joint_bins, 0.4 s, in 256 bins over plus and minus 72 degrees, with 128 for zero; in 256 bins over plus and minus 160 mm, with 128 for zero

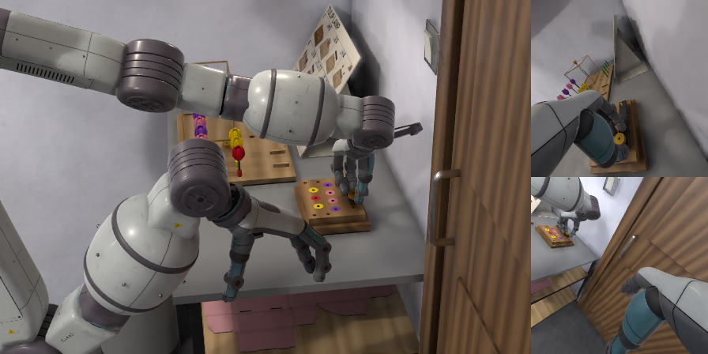R joints 20 0 31 137 15 -112 -22, 469 -377 257, 0 0 -100, 100 0 0, 119, tips 21 -13 152, 30 130 154, 6 130 155. L joints 75 -10 -55 18 12 -93 117, 867 57 81, 1 0 -100, -1 -100 0, 25, tips 21 -35 153, 34 -80 154, 10 -81 154. Torso joints 554. Base. Camera 8 -1395 1068, 36 80 -49, 90 -42 -3

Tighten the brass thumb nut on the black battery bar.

128 128 128 128 128 128 128 255 128 128 128 128 128 128 128 128 128 128 128 128 128 128 128 128 55 128 128 128 128 128 128 128 129 128 128 128 128 128
